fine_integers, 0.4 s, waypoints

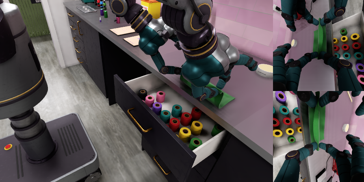R 678 -667 287, 63 -1 -78, 78 -2 63, 2, tips 0 -18 231, 37 125 232, 0 13 233, -37 125 232. L 683 -505 287, 53 -53 -66, -78 1 -63, 2, tips 0 19 231, 37 -124 232, 0 -12 232, -37 -124 232. Camera 179 -921 639, 43 66 -61, 85 -53 1
67816,-66666,28718,18521,18022,6430,238,0,-1815,23092,3685,12462,23210,0,1254,23252,-3685,12463,23210,68332,-50495,28715,-17495,21671,-12525,242,0,1888,23081,3685,-12411,23200,0,-1185,23185,-3685,-12411,23200

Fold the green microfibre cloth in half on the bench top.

72473,-66690,25600,18629,18243,6176,0,0,-981,22768,3685,12431,23224,0,234,22793,-3685,12433,23222,72996,-50735,25471,-17697,21844,-12378,0,0,1068,22765,3685,-12410,23203,0,-174,22798,-3685,-12410,23203
